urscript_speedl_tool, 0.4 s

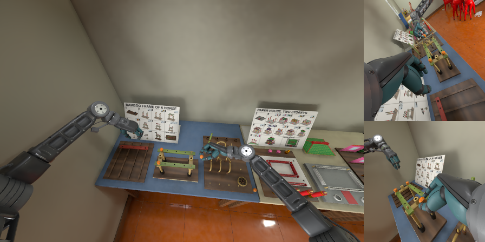R 114 641 286, -74 60 -31, -46 -11 88, 5, tips 15 32 124, 16 61 125, 6 44 69, -10 42 61. L -267 574 368, -1 100 0, -100 -1 0, 36, tips 15 -21 125, 24 -72 125, 6 -72 125, -10 -40 66. Base. Camera 856, 0 76 65, 100 0 0

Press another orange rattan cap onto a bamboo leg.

speedl(in_tool([0.054, 0.095, 0.025, -0.17, 0.46, 0.35]), a=5) # right
rq_move(255) # right
set_thumb([0.000, 0.000, 0.000]) # right
set_index([0.000, 0.000, 0.000]) # right
set_middle([0.000, 0.000, 0.000]) # right
set_ring([0.000, 0.000, 0.000]) # right
speedl(in_tool([0.000, 0.000, 0.000, 0.00, 0.00, 0.00]), a=5) # left
rq_move(159) # left
set_thumb([0.000, 0.000, 0.000]) # left
set_index([0.000, 0.000, 0.000]) # left
set_middle([0.000, 0.000, 0.000]) # left
set_ring([0.000, 0.000, 0.000]) # left
set_base([0.000, 0.000, 0.000])
